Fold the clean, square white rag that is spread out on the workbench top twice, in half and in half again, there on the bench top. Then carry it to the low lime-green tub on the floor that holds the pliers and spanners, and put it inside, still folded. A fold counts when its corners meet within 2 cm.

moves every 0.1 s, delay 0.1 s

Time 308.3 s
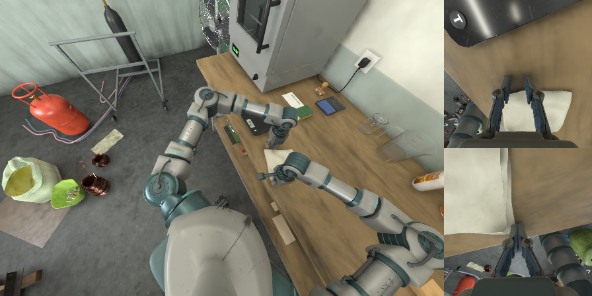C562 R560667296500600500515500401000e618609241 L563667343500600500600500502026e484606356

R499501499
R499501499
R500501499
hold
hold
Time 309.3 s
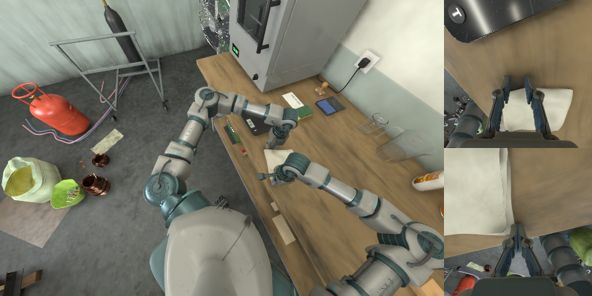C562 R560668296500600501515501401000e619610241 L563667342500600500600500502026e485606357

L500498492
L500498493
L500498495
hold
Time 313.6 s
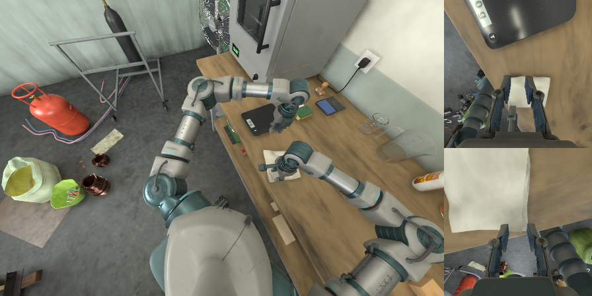C562 R560660302500600500515500401034e616606245 L561641349500600501600500502026e482594355

R501499498 L520509471499499503500
R501499497501500499483 L522510468499499503495
R498501492502500496500e500494499 L521511466499499503500
R496504487503501494474 L519511465499499503497
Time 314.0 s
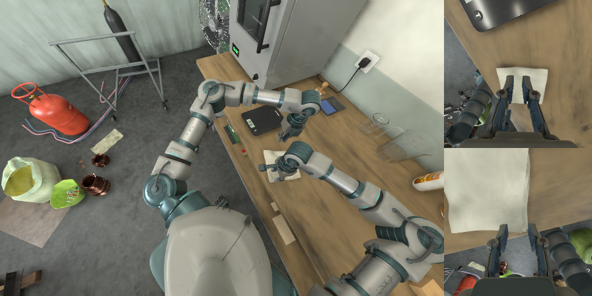C562 R561660302501600500515500401034e616606245 L569645338496600499600504503013e493594351

R495505485503501494500 L516512464500499502500
R496505487502500495492 L514515464502499502500
R497504491 L512515465504500502500
R498504494500500499500 L510515466505500501490
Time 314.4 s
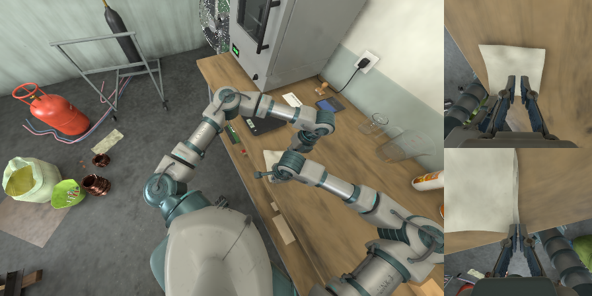C562 R559663297510599504514503401000e616605245 L577652323491600499599509505010e505596345

R498502497500500499500 L507514468504500501500
R498500498 L504512471504500501500
L502509478503500501500
R499499499 L501507484502500501500
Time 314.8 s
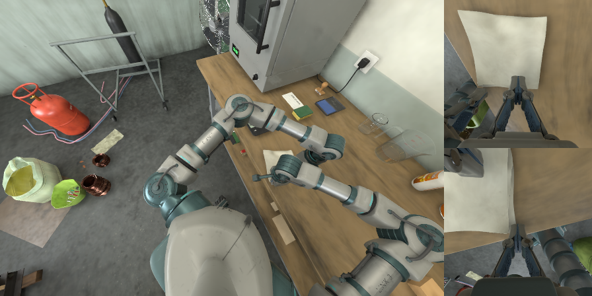C562 R558665295511599505515503401000e616605245 L581659309489599506599511506000e514598338

L500503491
hold
hold
hold
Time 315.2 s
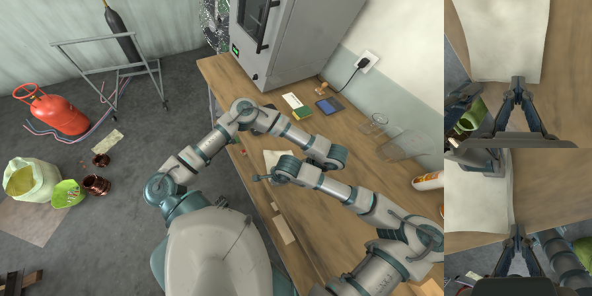C562 R558665295511599504515503401000e616605245 L581661305488599508599512506000e517599336

hold
hold
R498499500 L498499500
hold
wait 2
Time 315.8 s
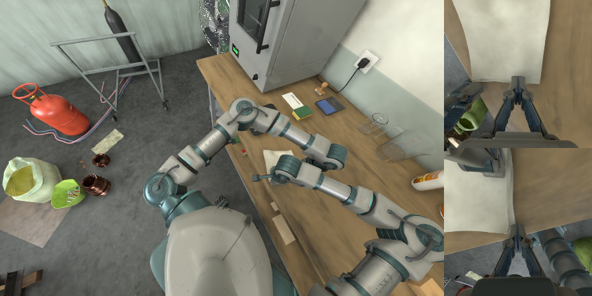C562 R558665295511599504514503401000e616605246 L581661305488599508599512506000e517599336

R498501499 L503504499
R497503499 L507509499
R497503500 L508510499
R497503500 L506507499500499499500
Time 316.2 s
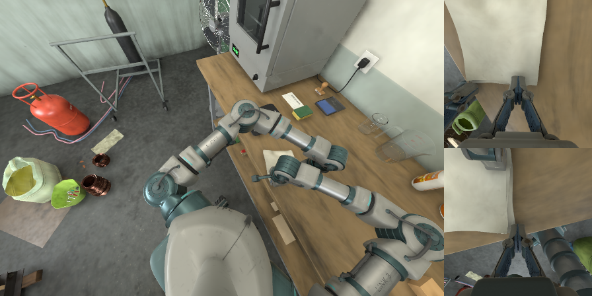C562 R558666295511599504514503401000e615606246 L583664305488599508599512506000e518600335

L503504498
hold
hold
L498498500
R499499500
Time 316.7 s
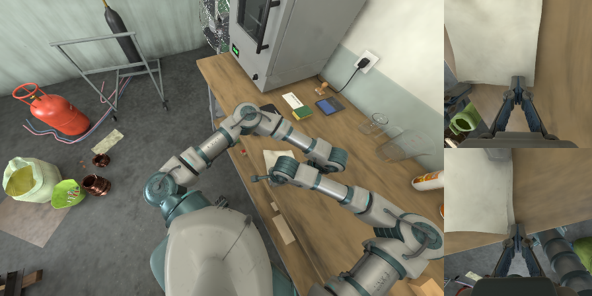C562 R557667295511599504514503401000e615607246 L585666304488599508599511507000e520602333

R499500500
R499501500
R499501500
R499501500
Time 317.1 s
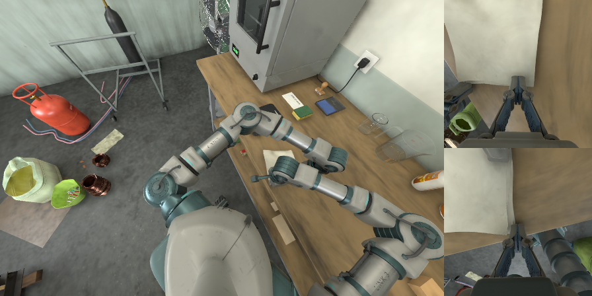C562 R557668295511599504514503401000e615607246 L585666304488599508599511507000e519602334

hold
R499501500
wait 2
L499499500
hold
L499500500
L498500500
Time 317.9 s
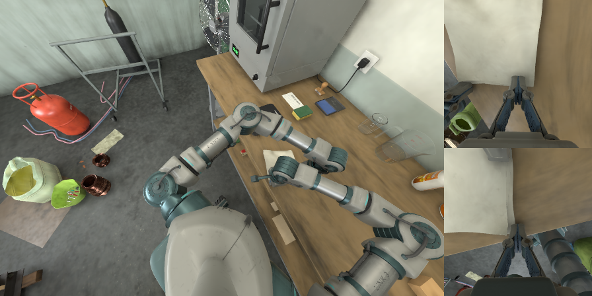C562 R558668296511599505515503401000e615607247 L585666304488599508599511507000e520602334

L498500500
L499500501
L499500501
L498500500
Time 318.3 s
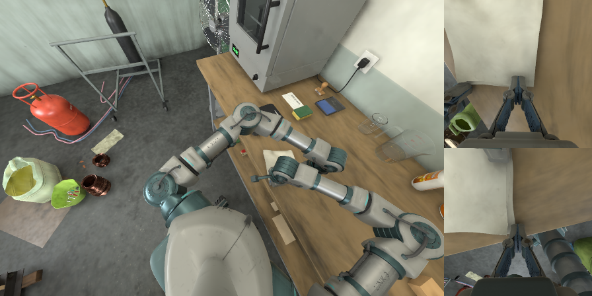C562 R558668296511599505515503401000e615607247 L585667305488599508599511507000e520602334

L499500500
L500500500
L501500500
L502500500
L502500500
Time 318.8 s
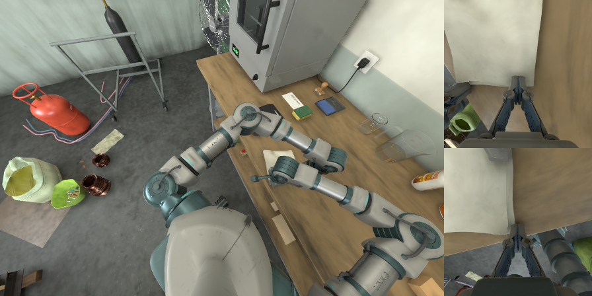C562 R558668296511599505515503401000e615607247 L585667305488599508599511507000e520603334

L502500501
L502500501
L502500500
hold
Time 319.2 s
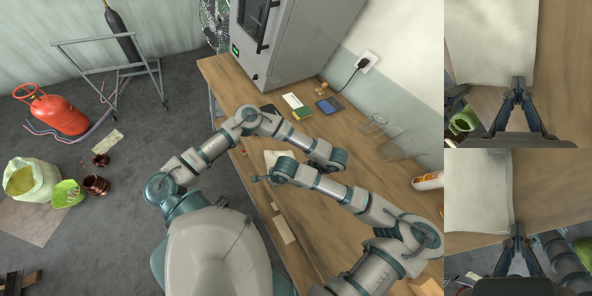C562 R558668296511599505514503401000e615607247 L587667305488599508599511507000e521603333

L500500500
hold
hold
L499495499499501499500
L499490498498501498500
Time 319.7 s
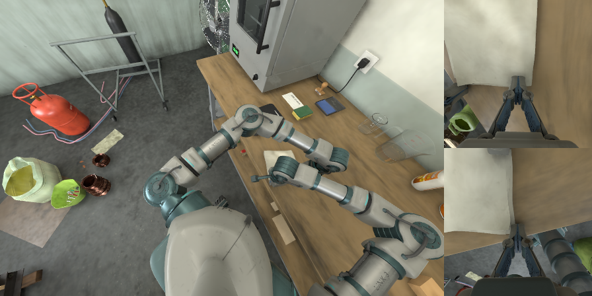C562 R558668296511599505514503401000e615607247 L587667305488599508599511506000e521603332

L497491494497500497500
L495495490495500496500
L495497489494500496500
L495498491495500496500
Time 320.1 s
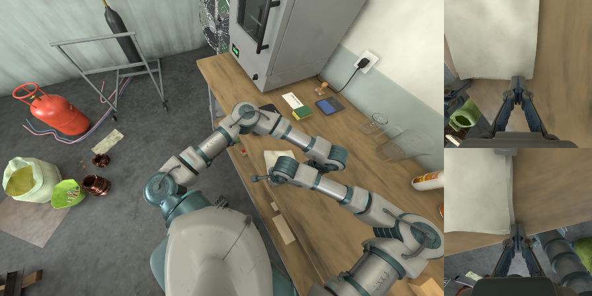C562 R558668296511599505515503401000e615607247 L586664302493600502600507505000e519602335

hold
L498499499
hold
hold
L501503499498500499500
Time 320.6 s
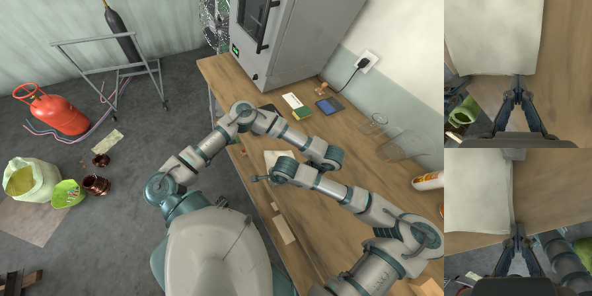C562 R558668296511599505515503401000e615607247 L585664300496600499600504505000e517603337

L503506499496500499500
L502504500
hold
L498499499
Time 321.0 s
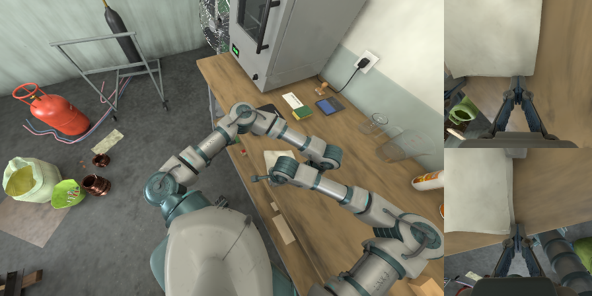C562 R558668296511599505515503401000e615607246 L586667300496600495600504505000e517605337

hold
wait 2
L499499500
L499500500
hold
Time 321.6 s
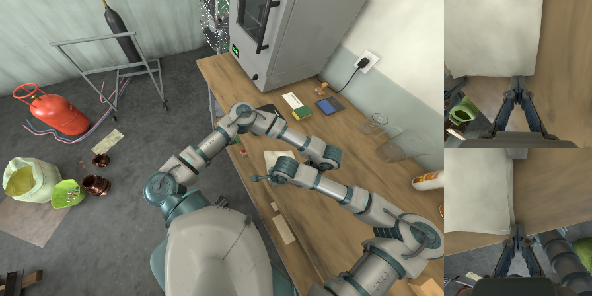C562 R558668296511599505515503401000e615607247 L586667299497600495600504505000e517605337

L499500500
hold
L499500500
hold
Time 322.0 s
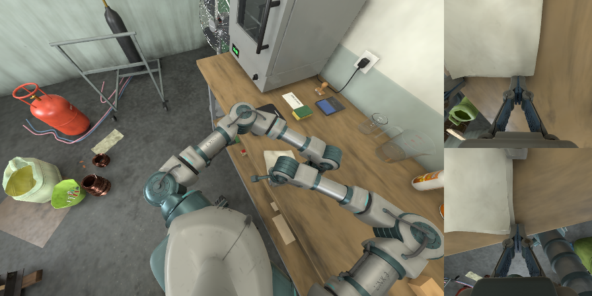C562 R558668296511599505515503401000e615607247 L586667299497600495600504505000e517605337

L499500500
L500500500
L501500500
L501500500
L502500500
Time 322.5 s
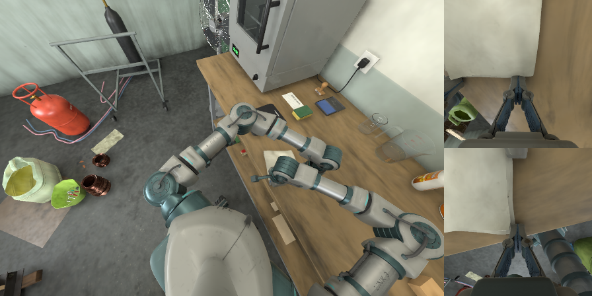C562 R558668296511599505514503401000e615607247 L587668299497600495600504505000e517606337

L502500500
L502500501
L501500501
L501500500
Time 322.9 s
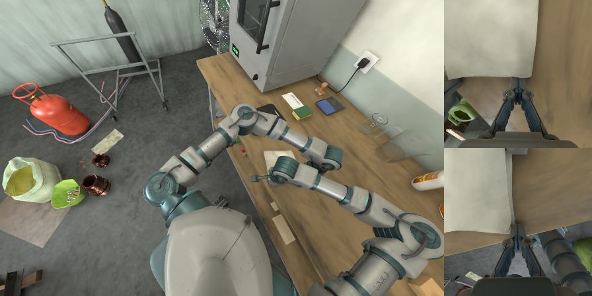C562 R558668296511599505514503401000e615607247 L588668300496600495600504505000e518606336

hold
hold
hold
hold
R499500499 L499492499501500500500
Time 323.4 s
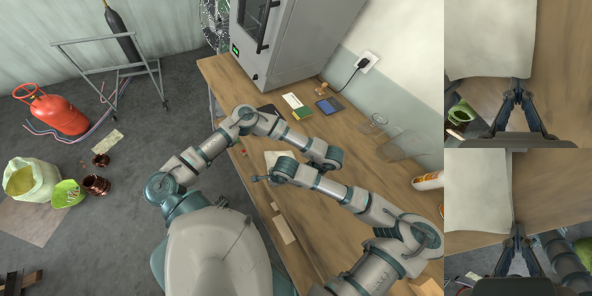C562 R558668296511599505514503401000e615607247 L589668299496600495600504505000e519606336

R499499499 L499483499502500501500
R500495498 L496475505502500502500
R500489497 L491472512500500502500
R501488497 L485474520
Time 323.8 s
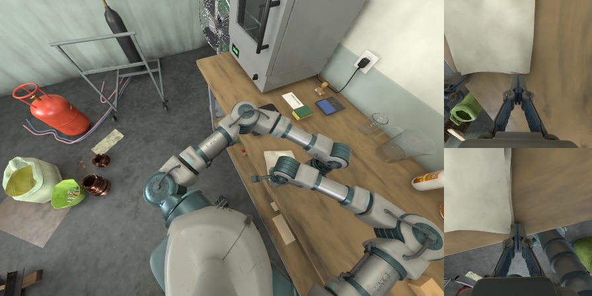C562 R558667295511599505514503401000e615607246 L587660301494600498600506505000e518602335

R501491499 L479479525500500500500
R502492499499500501500 L476484528501500499500
R503491498 L476488529
R505491498499500502500 L475492526501500499500
